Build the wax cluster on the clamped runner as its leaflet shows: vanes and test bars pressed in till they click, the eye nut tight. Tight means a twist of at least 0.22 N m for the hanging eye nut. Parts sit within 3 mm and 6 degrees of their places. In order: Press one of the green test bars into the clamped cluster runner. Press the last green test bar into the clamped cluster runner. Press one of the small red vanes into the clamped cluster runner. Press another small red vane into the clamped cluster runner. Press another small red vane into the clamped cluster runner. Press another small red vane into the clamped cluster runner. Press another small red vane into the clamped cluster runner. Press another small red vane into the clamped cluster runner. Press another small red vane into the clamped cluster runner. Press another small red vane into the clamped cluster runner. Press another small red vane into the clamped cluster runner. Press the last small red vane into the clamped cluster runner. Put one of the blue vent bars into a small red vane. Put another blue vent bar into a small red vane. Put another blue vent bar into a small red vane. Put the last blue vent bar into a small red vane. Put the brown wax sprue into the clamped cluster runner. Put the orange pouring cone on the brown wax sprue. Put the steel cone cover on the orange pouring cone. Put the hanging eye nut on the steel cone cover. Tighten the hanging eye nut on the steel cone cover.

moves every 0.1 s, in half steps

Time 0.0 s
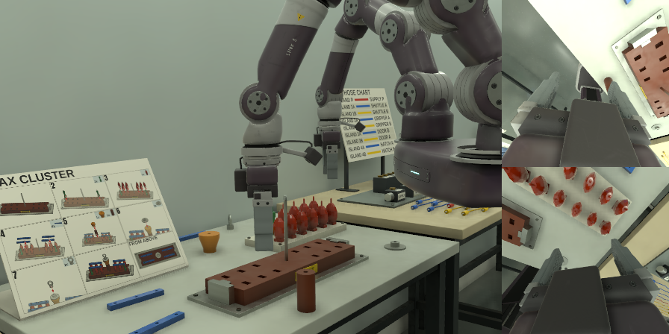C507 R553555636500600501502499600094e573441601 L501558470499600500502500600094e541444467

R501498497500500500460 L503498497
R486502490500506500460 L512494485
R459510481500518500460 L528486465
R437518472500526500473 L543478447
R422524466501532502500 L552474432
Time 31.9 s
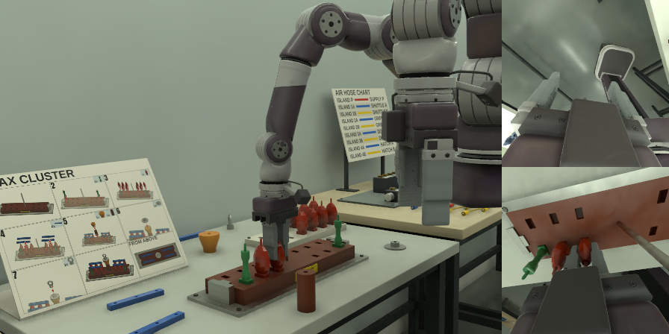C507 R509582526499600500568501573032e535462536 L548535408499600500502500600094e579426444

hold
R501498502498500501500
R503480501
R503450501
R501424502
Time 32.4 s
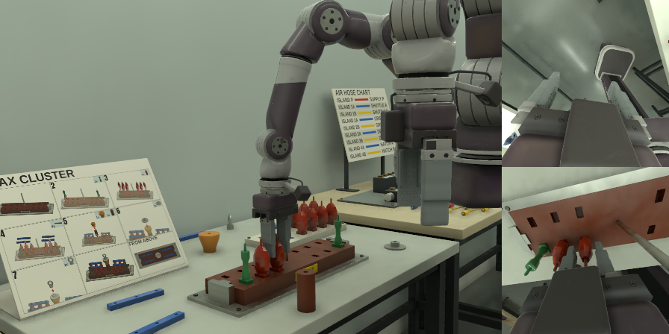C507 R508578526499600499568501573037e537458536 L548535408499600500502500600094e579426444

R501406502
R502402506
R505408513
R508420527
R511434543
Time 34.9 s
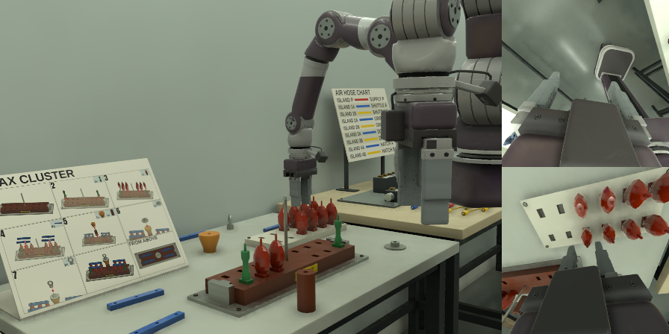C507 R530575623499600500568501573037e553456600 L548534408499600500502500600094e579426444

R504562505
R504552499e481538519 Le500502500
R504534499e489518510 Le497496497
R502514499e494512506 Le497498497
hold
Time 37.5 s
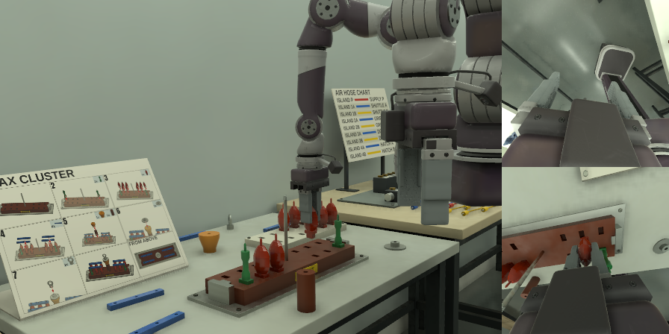C507 R532573569499600501568500573024e545448568 L548534408499600500502500600094e579425443

R504510405e505512426 Le497500499
R503508420e511510435
R502504435e505506449
R504502463e503504471
Re501502491
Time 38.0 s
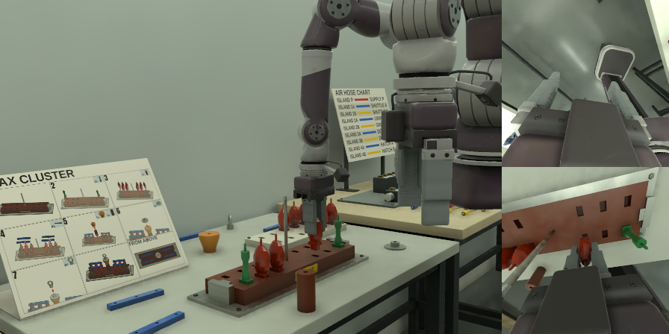C507 R532575552499600500568500573024e545450553 L548534408499600500502500600094e579426444

hold
hold
R501508502
R503516501
R502520499
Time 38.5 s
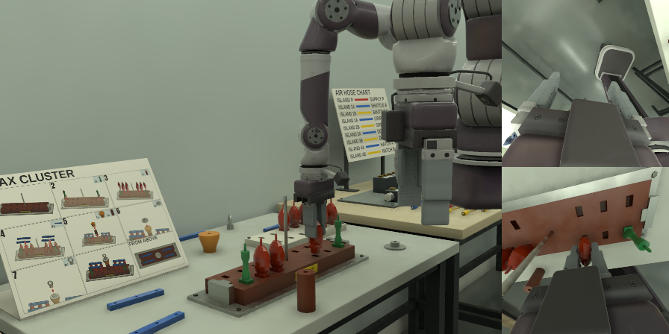C507 R532578552499600500568500573024e544452553 L548534408499600500502500600094e579426444

R500520500
R501522502e498524501 Le500498500
R503522501e503524501 Le500498500
R503512501e501514502
R503508501e496508501
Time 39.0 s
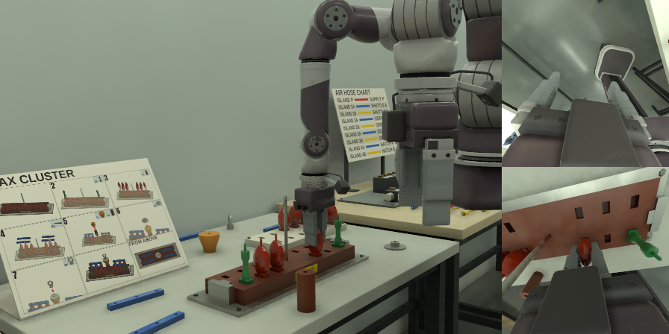C507 R532582552499600500568501573024e543456553 L548535408499600501502500600094e579426444

hold
hold
R503508501499500498515
R503508501499500498513
hold
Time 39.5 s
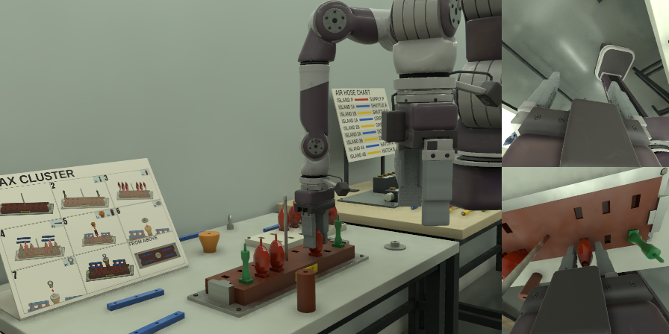C507 R532583552500600500568500573037e543457553 L548535408499600500502500600094e579426443

hold
R500492500
R500466500
R501436502
R501416508
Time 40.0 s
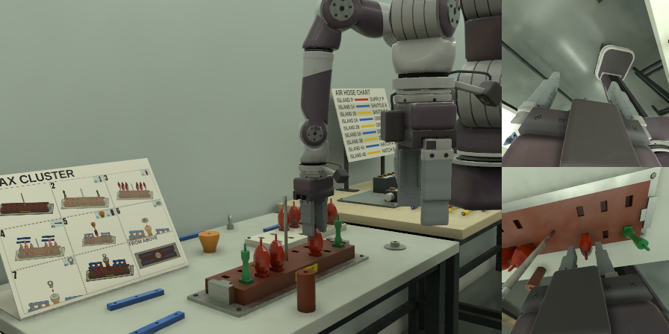C507 R532574552499600500568501573037e547451553 L548535408499600500502500600094e579426444

R502410518
R505420537
R506432553
R505446575
R508460593
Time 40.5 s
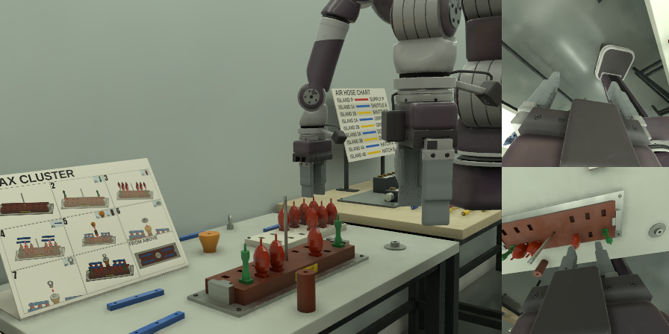C507 R533555566499600499568501573037e562436561 L548534408499600501502499600094e579426443

R510476605
R510488611502500499500
R511498613
R511506613
R511510613
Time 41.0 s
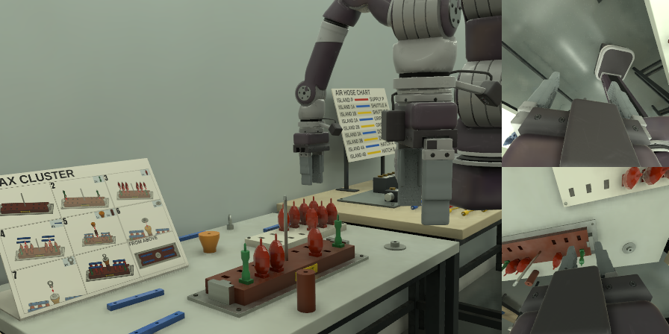C507 R536553596499600499568502574037e565436576 L548534408499600501502499600094e579426443

R511512613
R510518611
R510526607504500501500
R511540596
R510554581
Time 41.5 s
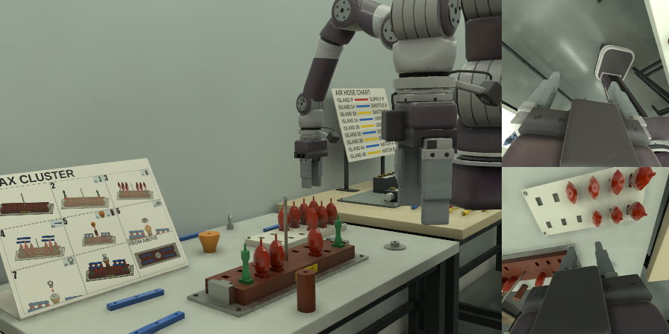C507 R538561624499600499568501574037e564445594 L548534408499600501502500600094e579426443

R506572564
R505584545
R505580526
R503570514
R502558506
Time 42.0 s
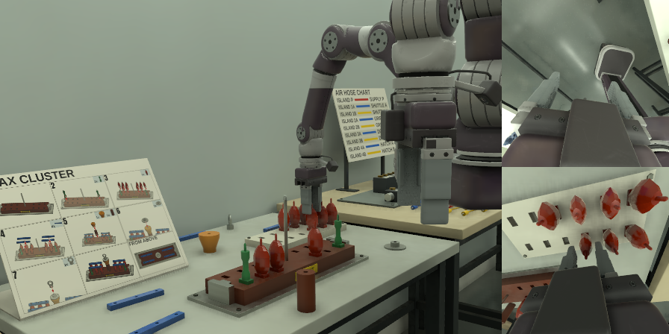C507 R539582633500600500568500574037e559462607 L548534408499600500502500600094e579426443

R503544501
R502524499
hold
hold
R502498499
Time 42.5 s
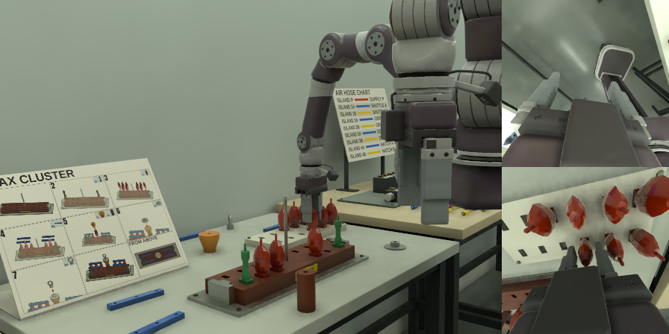C507 R539587633499600501568500574037e557467609 L548534408499600500502500600094e579426444

R502498499500500500463
hold
hold
hold
R501494497
R497470492
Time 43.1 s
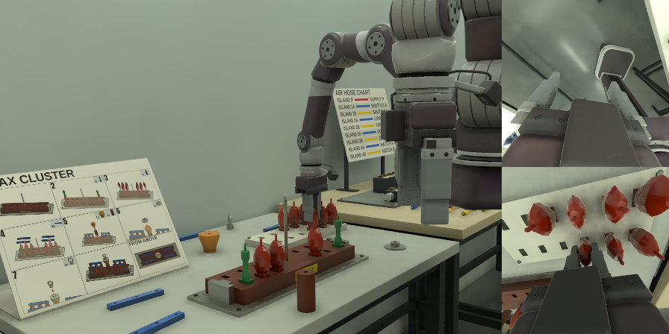C507 R539586632499600501568500574024e557467609 L548534408499600500502500600094e579426444

R491446486
R479440471
R469448456
R459462438
R453474423
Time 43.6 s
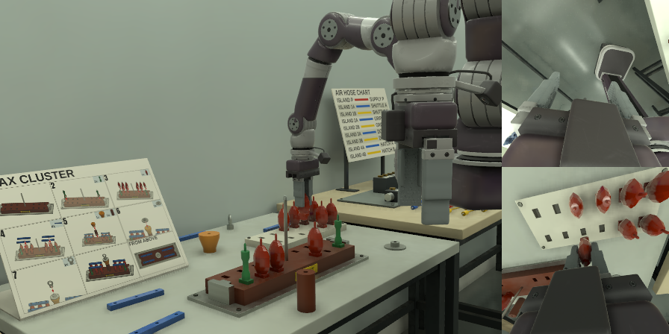C507 R531573621499600501568499573024e556456599 L548534408499600500502500600094e579426444

R458486411
R466496406
R478504404
R489506404
R504506403
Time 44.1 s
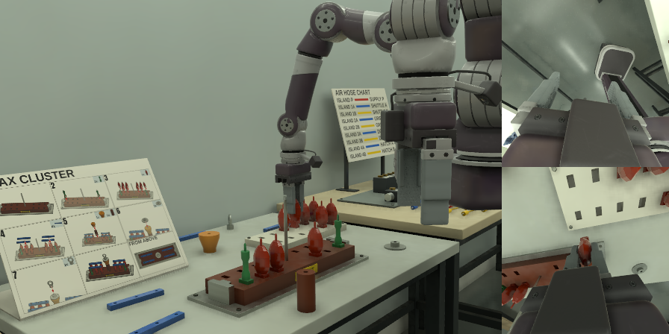C507 R524573596499600501568500574024e549452584 L548534408499600500502500600094e579426444

R514506404
R528506405
R539506407
R549506412
R554504419
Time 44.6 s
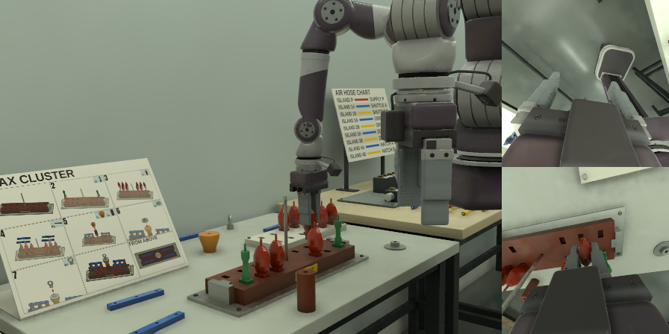C507 R533575571499600501568500574024e548450569 L548534408499600500502500600094e579426444

R552504431e523498451 Le500498500
R547504447e532502459 Le500498500
R530500470e521502476
Re509500490
hold
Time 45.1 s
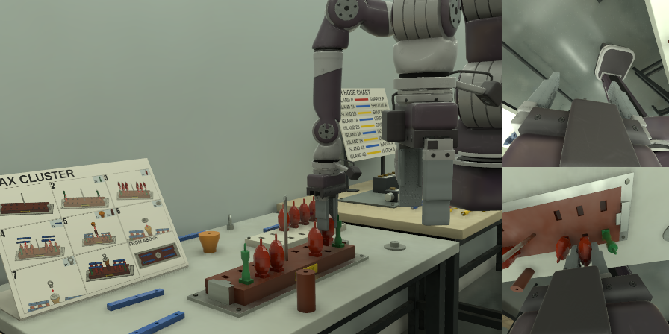C507 R540575561499600500568501574024e552450560 L548535408499600500502500600094e579426443

hold
hold
hold
R502508499
R502516499
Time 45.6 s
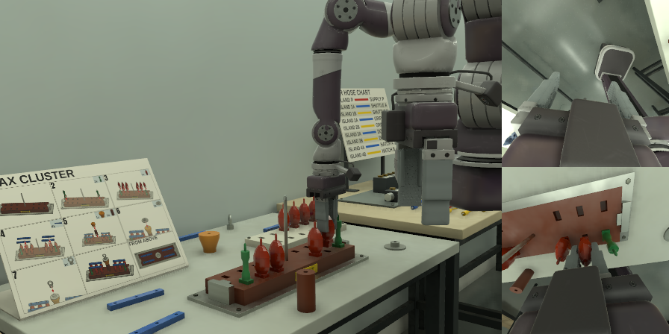C507 R540577561499600500568501574024e552451560 L548534408499600500502500600094e579426443

R503520501e475516502
R503522501e465518502 Le500500500
R502524499e467522501
R502522499e477522502
R503512501
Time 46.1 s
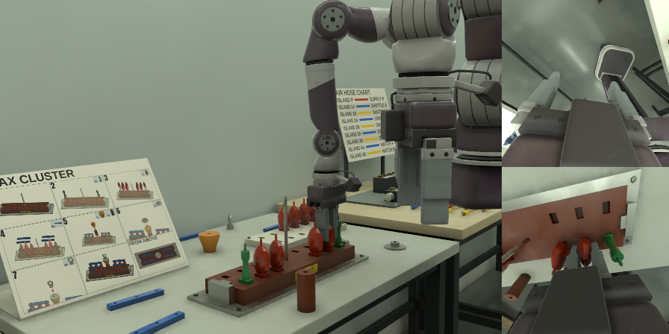C507 R540582561499600500568501574024e545456561 L548534408499600500502500600094e579425443

hold
hold
hold
R502510499500500500515
R502510499500500500513
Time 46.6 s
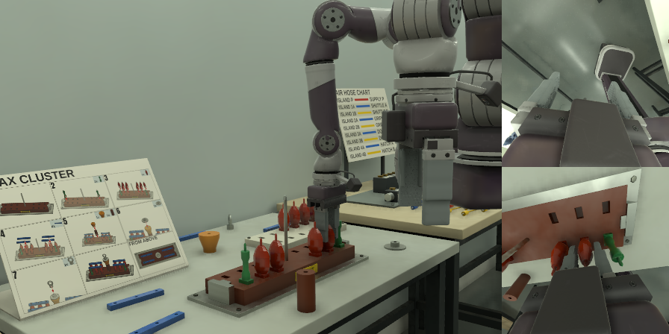C507 R541583561499600500568501574039e545456561 L548535408499600500502500600094e578425443

hold
hold
R501492502
R501466502e509468501 Le500502500
R501436504e518438502 Le500504500
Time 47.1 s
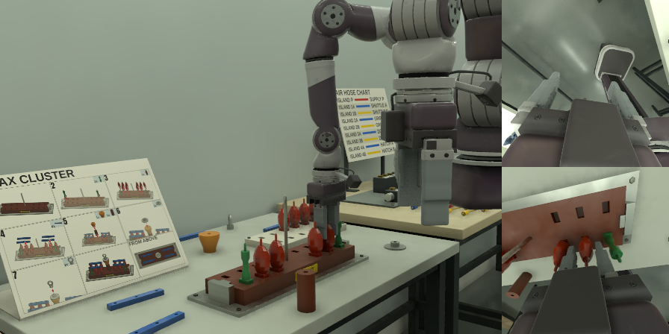C507 R540578561499600500568501574037e545454561 L548535408499600500502500600094e579426443

R502416512e545422507 Le501504502
R502410523e574424512
R505418538
R507432555
R507452574
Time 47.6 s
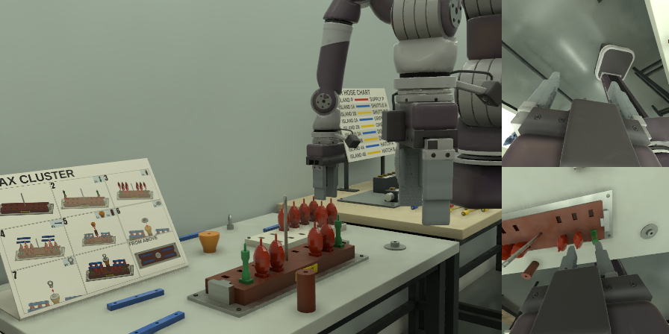C507 R541557571498600500568501574037e562435565 L548534408499600501502499600094e579426444

R507468591
R509486603
R511498609
R510504611
R511504613
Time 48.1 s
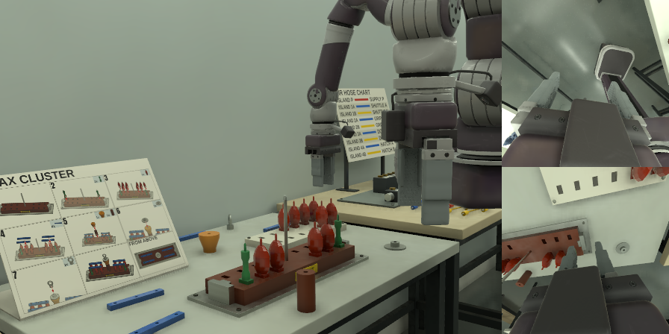C507 R543555599498600499568502574037e567435579 L548534408499600501502499600094e579426444

R512506612
R512506610
R511512609
R510520607
R510536594
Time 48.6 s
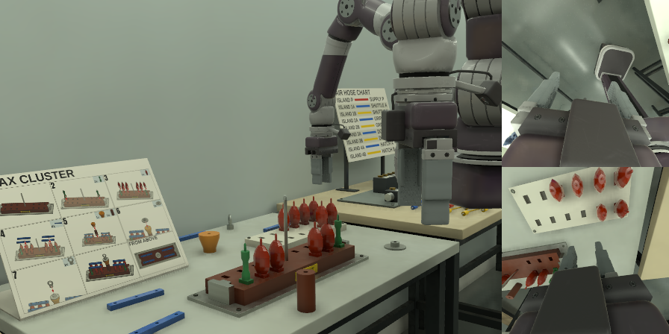C507 R546559628499600500568501574037e568442597 L548534408499600501502499600094e579426444

R509552580
R507568561
R505578545
R503578527
R502570512
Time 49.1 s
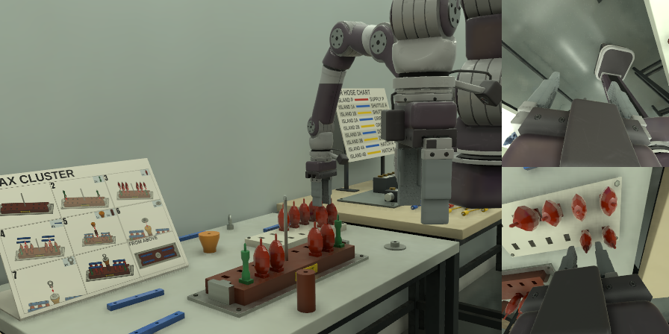C507 R548579642500600500568500574037e565459612 L548534408499600500502500600094e579426444

R503556501
R502544499
R502524499
hold
hold
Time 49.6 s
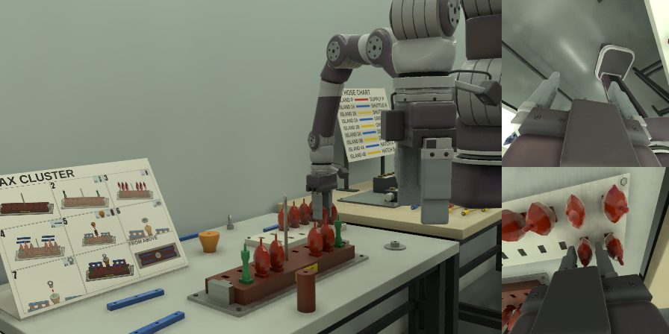C507 R548586642499600501568500574037e563467616 L548534408499600500502500600094e579426444

hold
hold
hold
R499500498
hold
R501498497
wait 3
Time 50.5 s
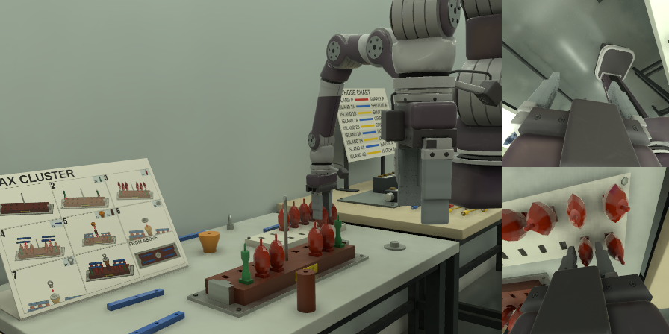C507 R548587642499600501568500574037e563467615 L548534408499600500502500600094e579426444

R502498499500500500463
hold
hold
hold
R499484496
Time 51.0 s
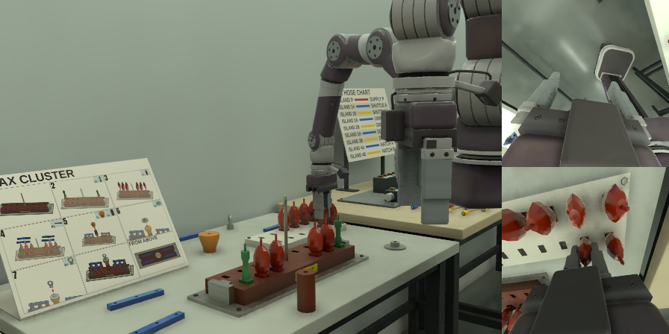C507 R548586642499600501568500574024e563467615 L548534408499600500502500600094e579426444

R495456491
R490440478
R483440464
R472450446
R464464428
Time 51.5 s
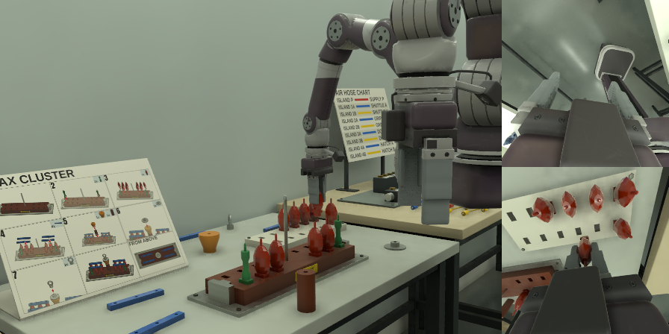C507 R542573632499600502568499574024e562455607 L548534408499600500502500600094e579426444

R457478415
R453490409
R452498407
R451502405
R453502404
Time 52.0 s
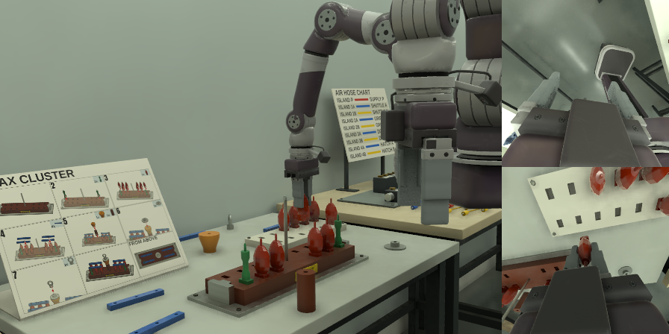C507 R529571607500600502568499574024e552451592 L548534408499600500502500600094e579426444

R451502405
R451504405
R453504404
R453502404
R451502405
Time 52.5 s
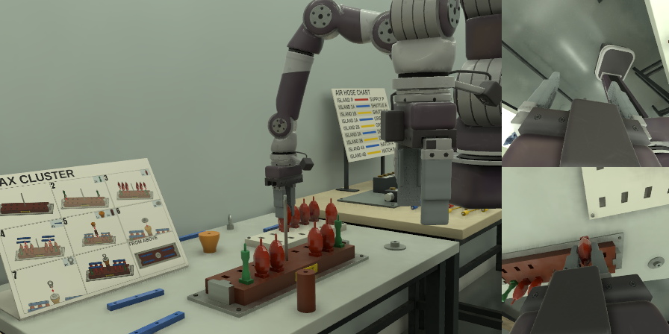C507 R515572581499600501568499574024e543452575 L548534408499600500502500600094e579426444

R451504405
R451504405
R451502405
R451502405
R452504407
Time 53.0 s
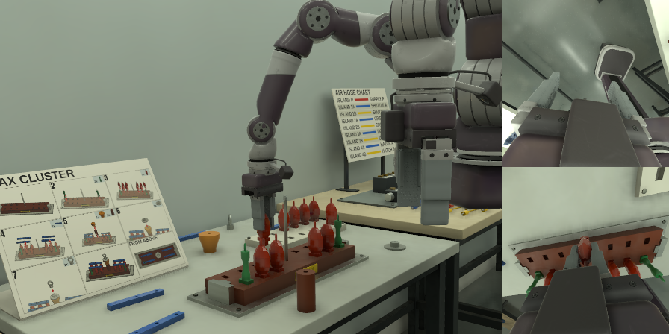C507 R501574556500600501568500574024e536455557 L548534408499600500502500600094e579426444

R454504406
R453502404
R451502405
R453504409
R456504414
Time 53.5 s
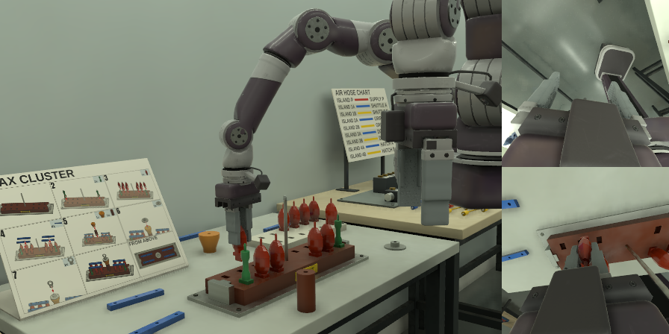C507 R488575530500600501568500574024e531463542 L548535408499600500502500600094e579426444

R460502425
R467500437
R478500457
hold
R499498498
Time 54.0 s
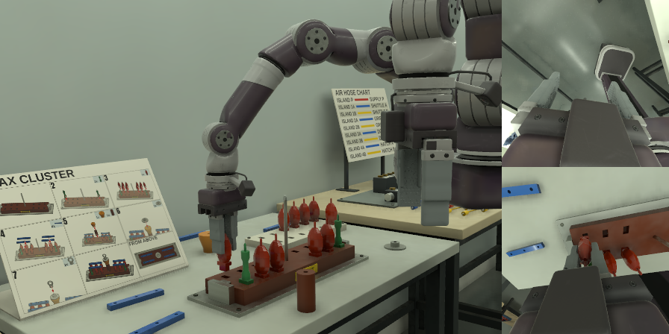C507 R481575518499600500568501574024e529470534 L548535408499600500502500600094e579426444

hold
hold
hold
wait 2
R503500503
hold
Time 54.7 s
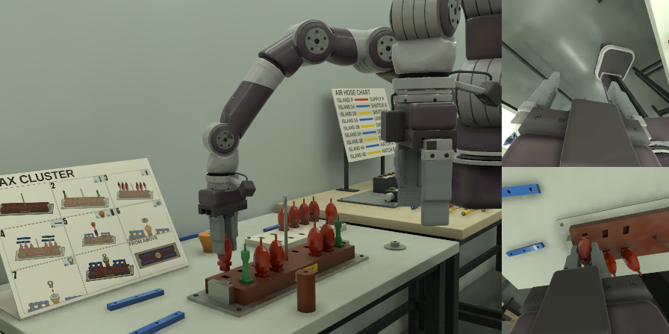C507 R481575518499600500568501574024e529470534 L548535408499600500502500600094e579426444

hold
R501496502
R501498502
R503504501
R503512501
R503518501
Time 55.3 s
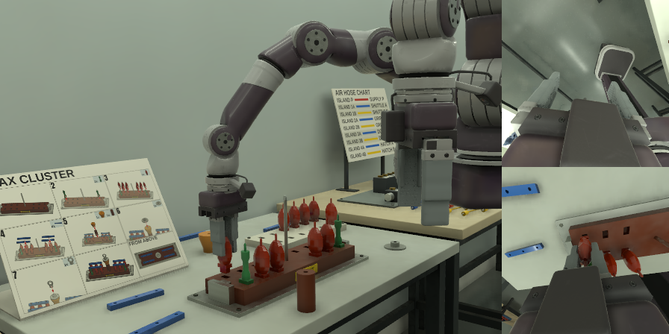C507 R481577518499600500568501574024e528471534 L548535408499600500502500600094e579426444

R503520501
R503522501
R501522502498500501500
R501512502
hold
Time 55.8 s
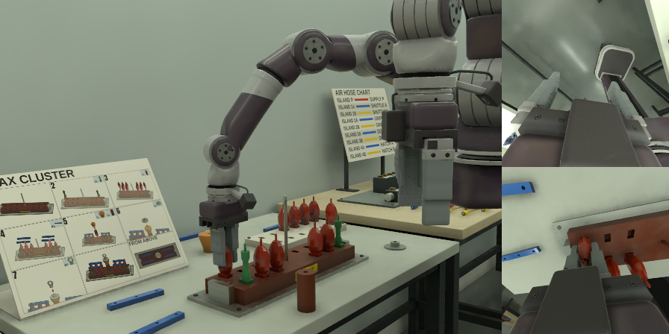C507 R481581518499600500568501574024e527475534 L548534408499600500502500600094e579426444

R501506502
hold
R501506502500500500514
R501506502500500500513
hold
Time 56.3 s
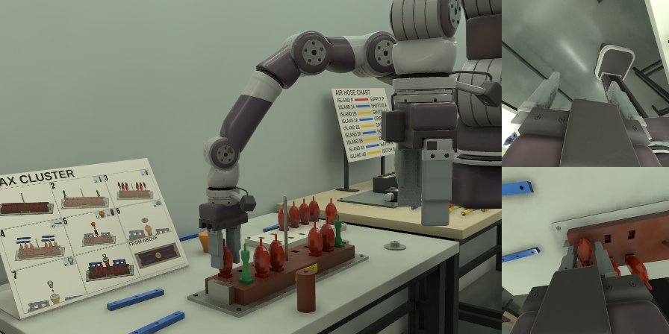C507 R481583518499600500568501574037e527475534 L548535408499600500502500600094e579426444

hold
R503492501
R503464501
R503436503
R505418509
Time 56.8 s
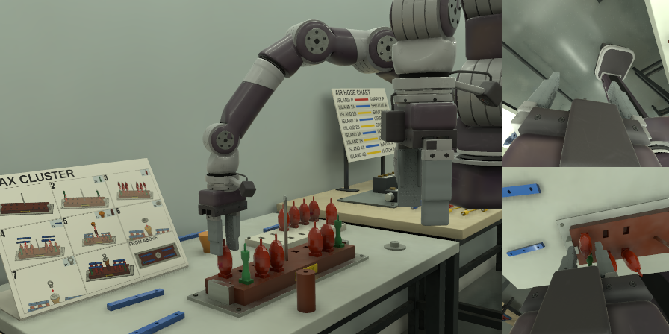C507 R481573519499600500568501574037e529470534 L548535408499600500502500600094e579426444

R510412517
R518416532
R528428547
R539442567
R547454583
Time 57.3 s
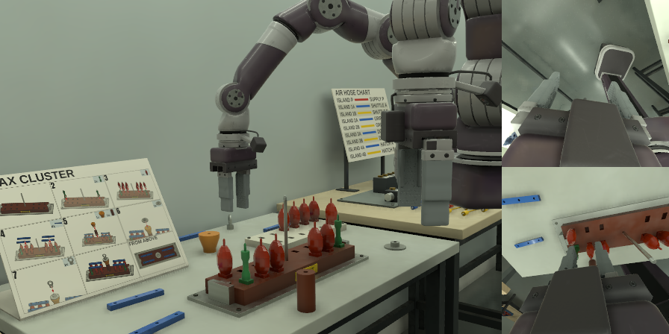C507 R488554531498600499568502574037e537452542 L548535408499600501502499600094e579426444

R550468593
R554480598
R556492599
R556498599
R556502599
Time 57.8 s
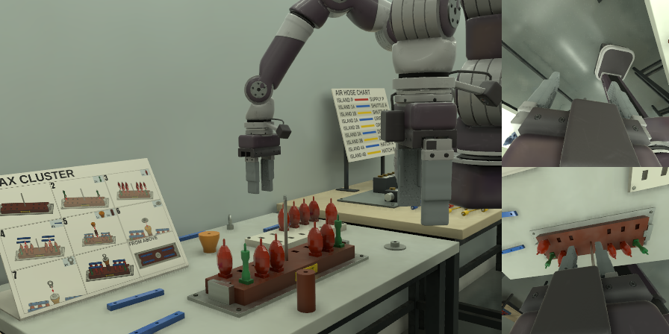C507 R503551557498600499568502574037e547441556 L548534408499600501502499600094e579426444

R556504599
R556504599
R556506599
R556506599
R558506598
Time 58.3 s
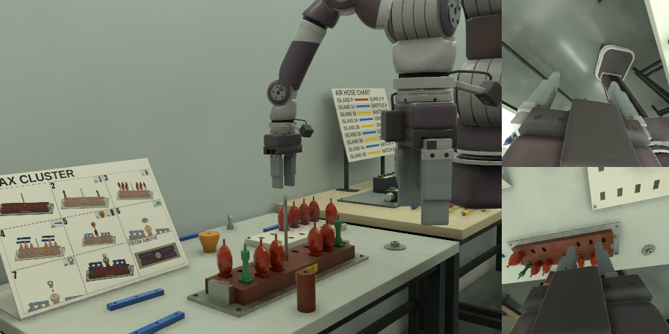C507 R518553583498600499568502574037e554438570 L548534408499600501502499600094e579426444

R556504597
R556506597
R556506599
R556506599
R556506597
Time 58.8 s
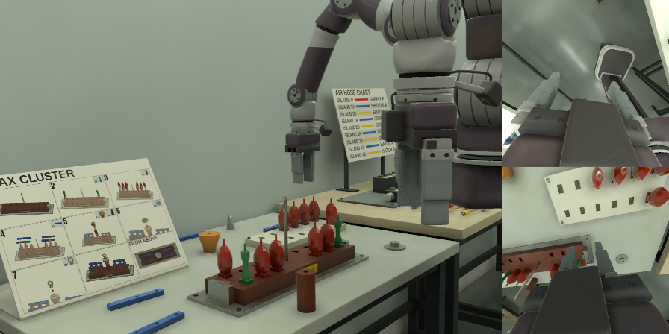C507 R532554609498600499568501574037e561439584 L548534408499600501502499600094e579426444

R556506597
R556506597
R556508597
R556514597
R554522591
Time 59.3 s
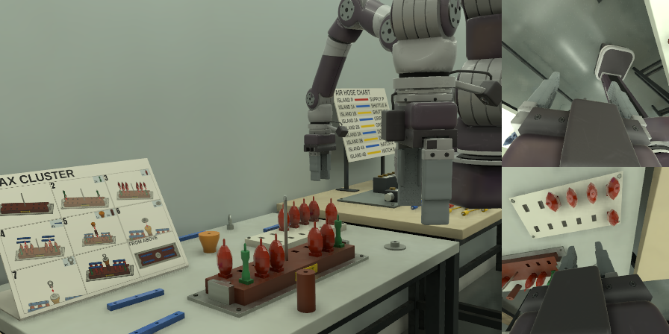C507 R547557635499600500568501574037e569444600 L548534408499600501502500600094e579426444

R548538581
R539552569
R531570552
R524580536
R514578521503500501500
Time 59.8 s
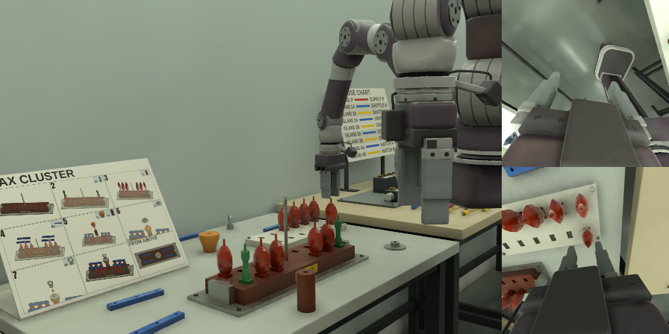C507 R556575650499600500568501574037e571458615 L548534408499600500502500600094e579426444

R507570508
R504558501
R504546499
R502526499
hold
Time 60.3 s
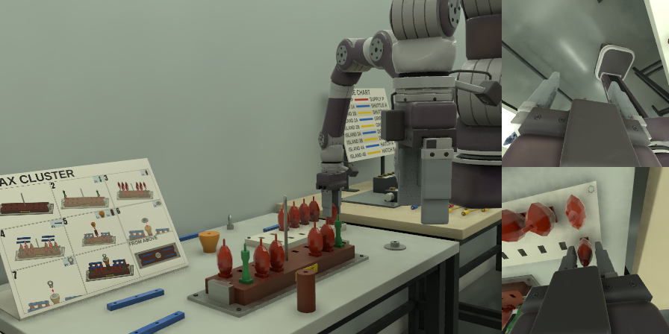C507 R556587651499600500568501574037e570469620 L548534408499600500502500600094e579426444

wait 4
R501498497
R501498496
hold
hold
hold
